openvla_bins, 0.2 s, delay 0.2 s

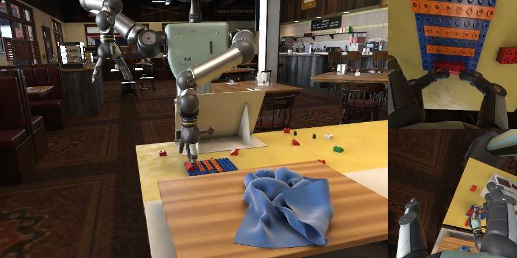R -353 -219 1236, 4 96 27, 80 -19 57, 126, tips 0 -75 145, 23 74 147, 0 74 147, -23 74 147. L -10 128 1114, 4 96 27, 21 25 -94, 16, tips 0 22 129, 23 -102 130, 0 -13 131, -23 -102 129. Base. Camera 450, -3 -96 -26

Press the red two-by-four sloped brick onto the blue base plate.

128 128 128 128 128 128 255 128 128 128 128 128 128 128 128 128 128 128 128 128 132 129 128 128 128 5 128 126 128 128 128 128 128 130 128 128 128 128 128 128 128
